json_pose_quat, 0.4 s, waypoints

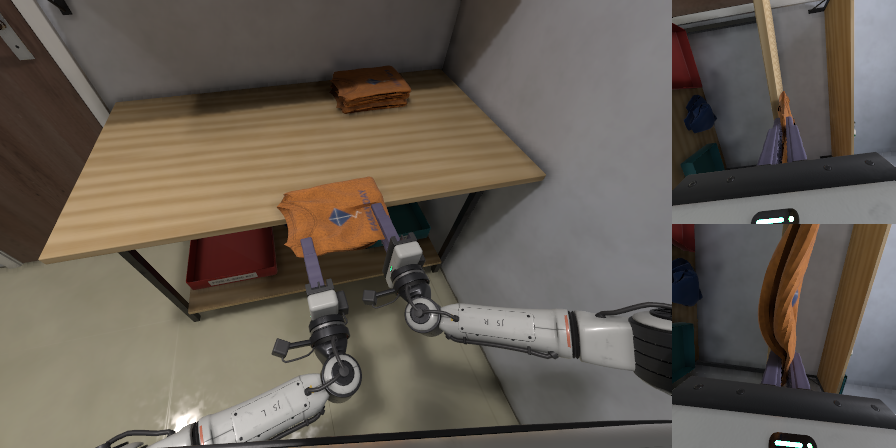R 577 -122 789, 98 20 -1, 1 0 100, 8. L 488 39 789, 98 20 0, 0 0 100, 8. Base. Head -3 52. Camera 145 -4 1294, 62 -3 -78, -5 -100 0
{"right": {"position": [0.577, -0.122, 0.789], "rotation": [0.446, 0.449, 0.549, 0.546], "gripper": 0.008}, "left": {"position": [0.488, 0.039, 0.789], "rotation": [0.446, 0.445, 0.550, 0.548], "gripper": 0.008}, "base": [0.000, 0.000, 0.000], "head": [-0.052, 0.901]}

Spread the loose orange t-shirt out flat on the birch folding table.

{"right": {"position": [0.579, -0.123, 0.789], "rotation": [0.437, 0.434, 0.557, 0.558], "gripper": 0.005}, "left": {"rotation": [0.447, 0.444, 0.550, 0.548], "gripper": 0.005}}
